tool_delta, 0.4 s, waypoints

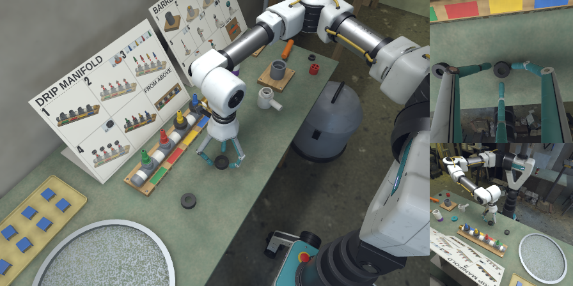R 26 796 497, 0 100 0, 93 0 38, 55, tips 0 -34 199, 29 17 199, -29 18 200. Base. Camera 827, 1 82 57, 100 -1 0

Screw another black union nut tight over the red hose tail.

R500500516500500500499i500500500m500500500 B500500500
